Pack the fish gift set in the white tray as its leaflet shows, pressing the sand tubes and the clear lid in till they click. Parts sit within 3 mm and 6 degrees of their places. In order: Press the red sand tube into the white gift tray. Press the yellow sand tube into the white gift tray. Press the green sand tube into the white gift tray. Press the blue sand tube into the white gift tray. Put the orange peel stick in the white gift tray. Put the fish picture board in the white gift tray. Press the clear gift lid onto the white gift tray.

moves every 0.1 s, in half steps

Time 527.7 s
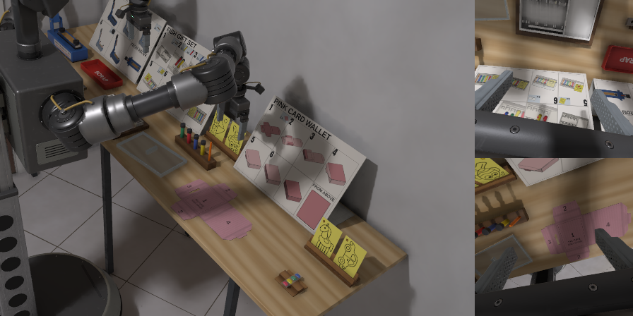C537 R523749621500600500558500418110e506674563 L434736726500600500443500582110e373662731

hold
R500496500 L500496500
R500488500e500488500 L500488500e500488500
R500476500e500476500 L500476500e500476500
R498464499e500462500 L498464499e500462500
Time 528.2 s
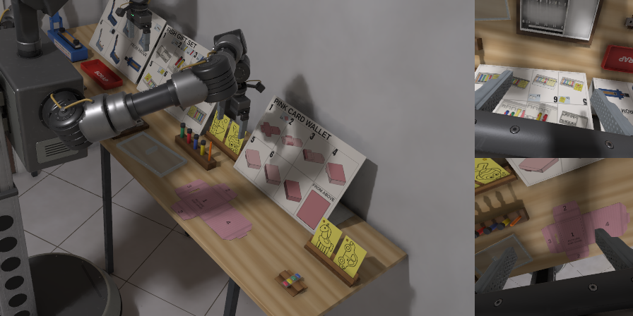C537 R523747621500600500557500418110e506671563 L434733726500600500443500582110e373660731

R498454499e500456500 L498454499e500456500
R500442500e497448501 L498442499e499448497
R500444500e497450501 L500444500e499450497
R500450500e498454499 L500450500e501454498
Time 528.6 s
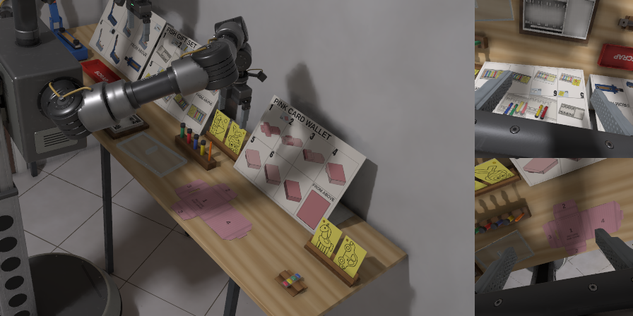C537 R523737621500600500557500418110e506662563 L434723726500600500443500582110e373650730

R500458500e500458500 L500458500e502458501
R500458500e500456500 L500458500e500456500
R500458500e500458500 L500458500e500458500
R500458500e500458500 L500458500e500458500
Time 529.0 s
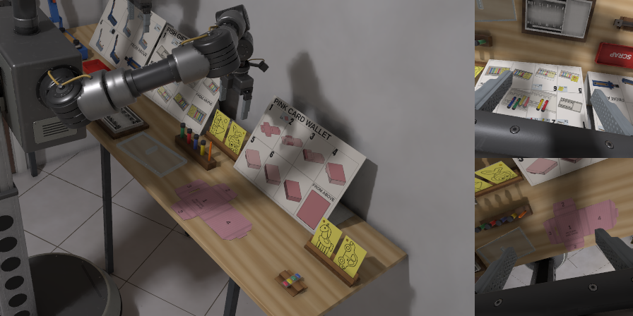C537 R523729621500600500557500418110e506653563 L434716726500600500442500582110e373642730

R498456499e500458500 L500456500e500458500
R498458499e500458500 L500458500e500458500
R500458500e500458500 L500458500e500458500
R500458500e500458500 L498460499e500458500
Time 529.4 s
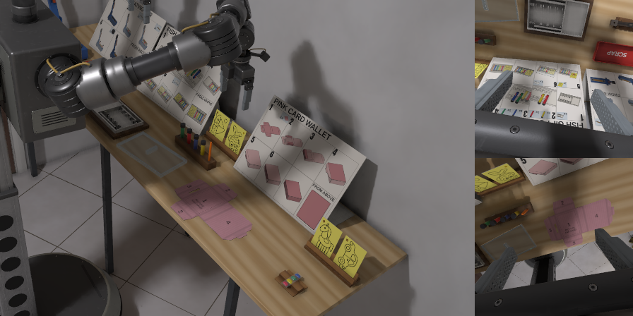C537 R523720620500600500558500418110e506645563 L434706726500600500443500582110e373634730

R500456500e500458500 L500458500e500458500
R500456500e500456500 L500456500e500456500
R500456500e500456500 L500456500e500456500
R500458500e500456500 L498458499e500456500
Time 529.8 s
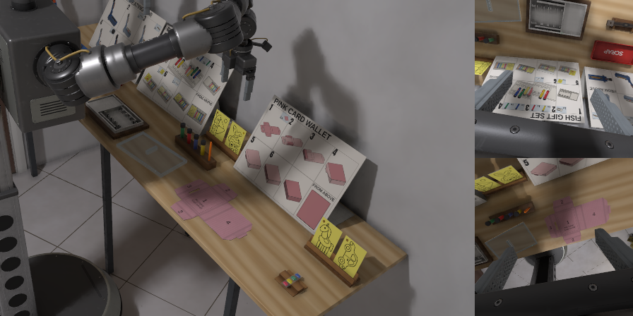C537 R523711620500600500557500418110e506637563 L434698726500600500443500582110e373625730

R500458500e500458500 L498458499e499458502
R500460500e502458501 L500458500e501458503
R500464500e503460499 L500464500e502460504
R500474500e503468499 L500474500e501468503
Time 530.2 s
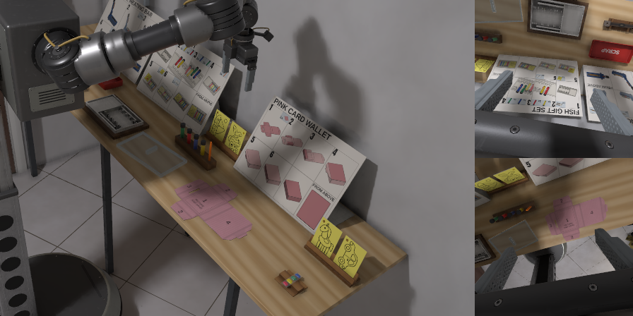C537 R523704621500600500558500418110e506628563 L434690726500600500442500582110e373617730

R498488499 L500488500
hold
R500498500 L500498500
hold
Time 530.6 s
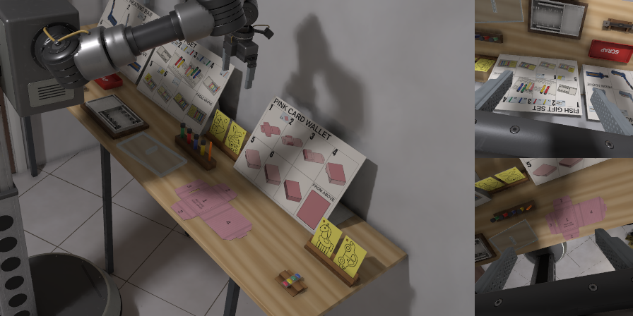C537 R523702621500600500558500418110e506627563 L434689726500600500442500582110e373615731

hold
hold
B499500499
B497500493
B494500483
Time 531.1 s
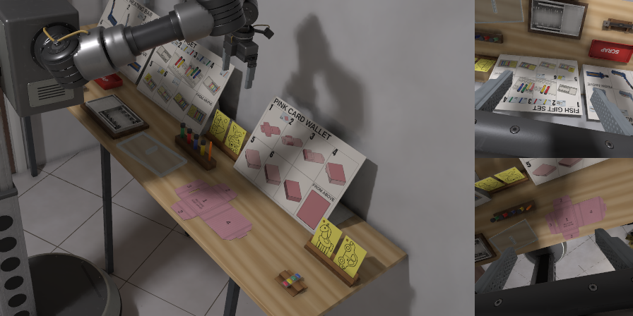C537 R523702620500600500557500418110e506626562 L434689726500600500443500582110e374615730

B491500473
R500498493 L501496494 B487500463
B483501455
R500498493 B480501446
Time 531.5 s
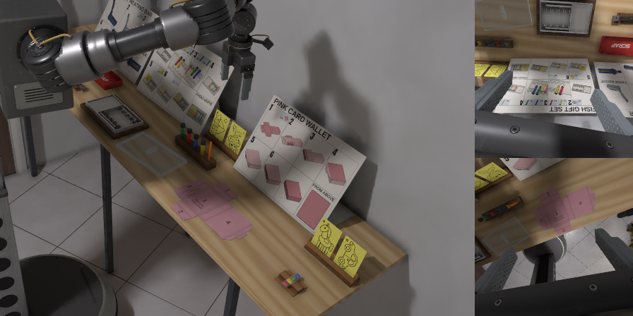C537 R521702601500600500548500412110e497626545 L444689715500600500452500588110e384615726

L499498494 B477501440
R498498496 B475501434
B473502427
B472502422
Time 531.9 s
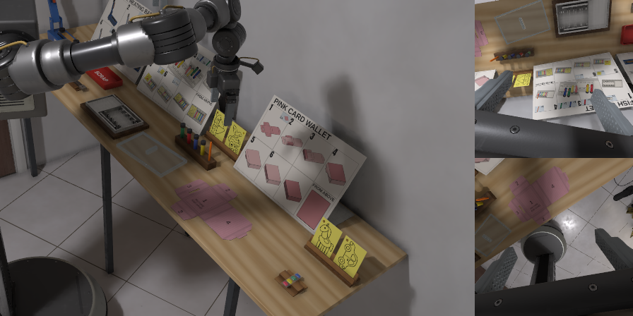C537 R511702565500600500530500405110e477626515 L458689692500600500470500595110e401615715

L499498497 B471502421
B470502419
B469502418
B469503418
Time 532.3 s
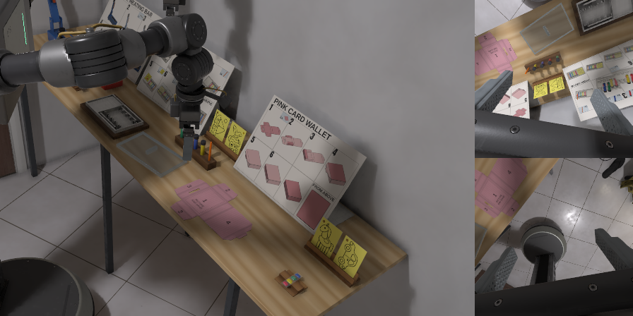C537 R489702525500600500506500400110e444626485 L468689661500600500494500600110e419615697

B471502421
B471502424
B472502428
B475502431
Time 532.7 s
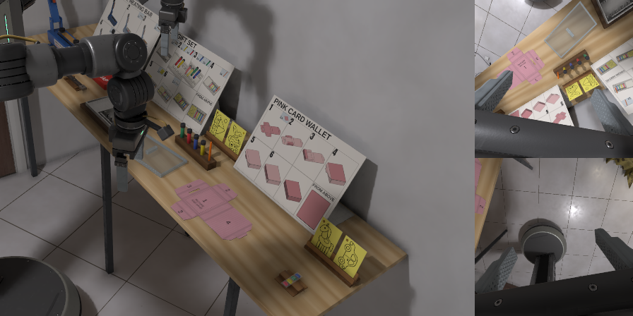C537 R460702493500600500483500401110e407626464 L471689630500600500517500599110e431615677

B478502439
B480502446
B482501455
R502500504 B486501465
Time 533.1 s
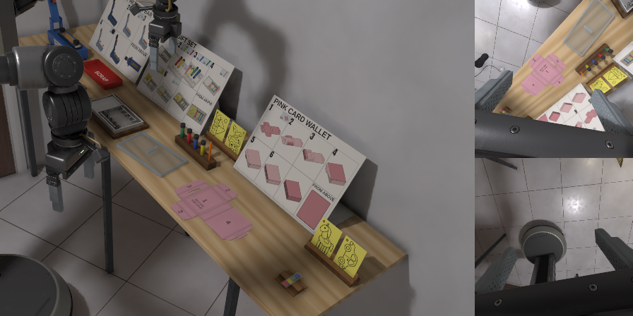C537 R435702474500600500467500406110e378626455 L468688608500600500533500594110e437615660

L501500506 B490501473
R504500505 B493501481
B497501491
R503500502 L502502504
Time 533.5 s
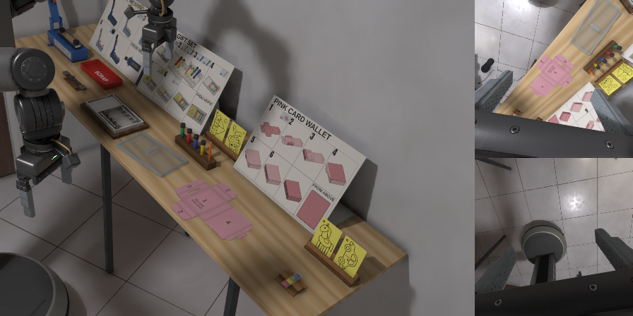C537 R425702469500600500462500408110e368626453 L466688601500600500538500592110e438615655

R503500502
hold
L498498499
L497498498
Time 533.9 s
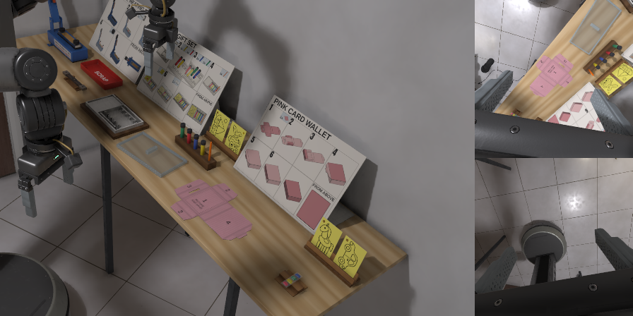C537 R426702470500600500462500408110e368626453 L467689602500600500538500592110e438615655

hold
hold
hold
hold
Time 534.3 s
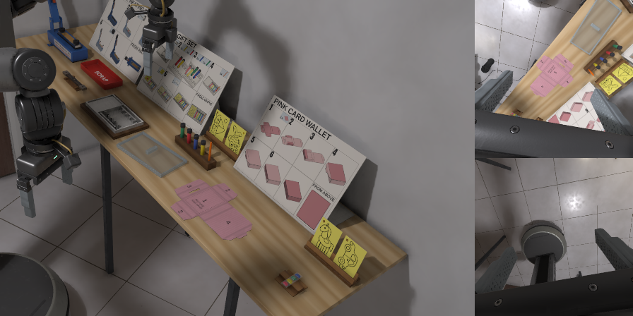C537 R426702469500600500462500408110e368626453 L467689601500600500538500592110e438615655

hold
B500500500
L500502500500502500500
L508512503502506497500
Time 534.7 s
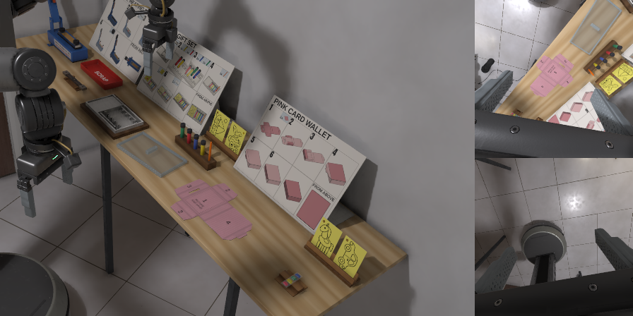C537 R426702470500600500462500408110e368626453 L467689601500600500539500592110e438615655

L520526505503514492500
L532542508503522488500
L544558513505530484500
L553572517507538481500e523546505
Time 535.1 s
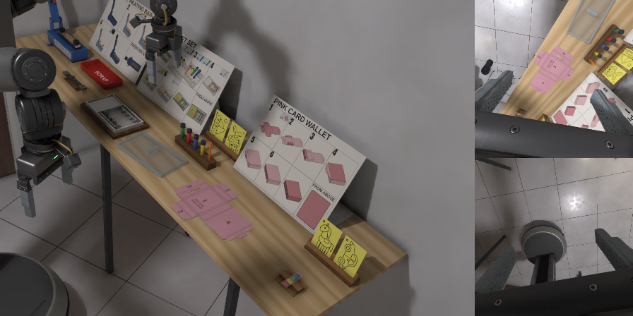C537 R426702470500600500462500408110e368626453 L472696603507600502551495586110e440619655

L560586521512546477500e526558507
L562596525516552475500e525564509
L565604528520558472500e524568510
L563610532523562470500e523574512
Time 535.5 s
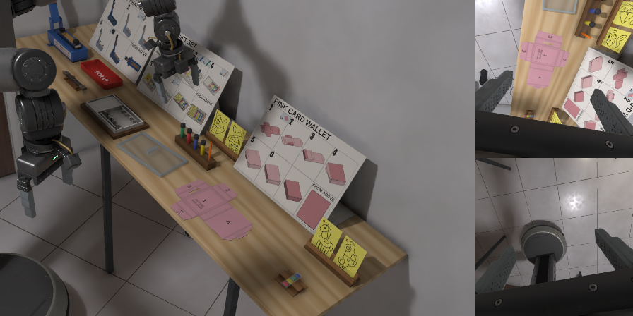C537 R426702469500600500462500408110e368626453 L484714607524597506574477563110e445631656

L559612537527566467500e521580515
L552612542533568466500e517586522
L543608545540566466500e513588520
L530604549544564466500e510588518
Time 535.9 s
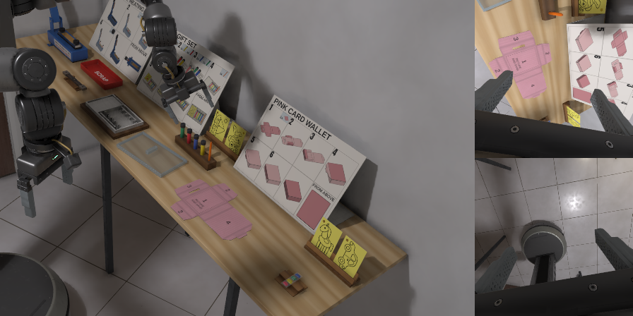C537 R426702470500600500462500408110e368626453 L495736615548587510585451518110e449647659

L519594552548562468500e506588525
L510584553552558469500e498588527
L497576557556552471500e496586526
L487564558557546472500e492580524
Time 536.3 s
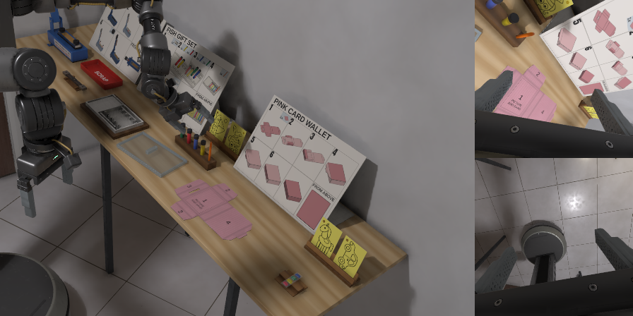C537 R426702469500600500462500408110e368626453 L498751624567573514574438473110e449663664

L479552557555540475500e489570526
L473542554554536477500e486562527
L469532549550530479500e484554523
L469524547546522484500e485548521
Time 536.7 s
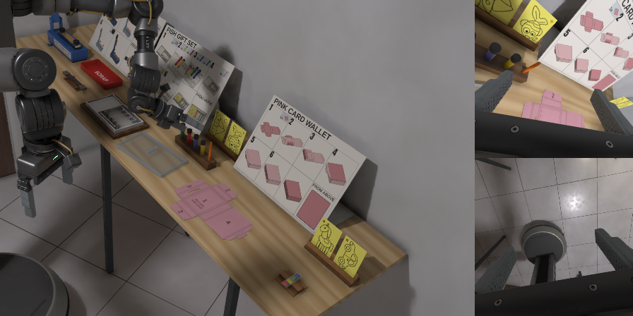C537 R426702470500600500462500408110e368626453 L493762636583553519549448430110e447676669

L470516540539518487500e485540517
L473512533532514489500e485530512
L479508522526510492500e492524509
L486504515518504494500e492516509
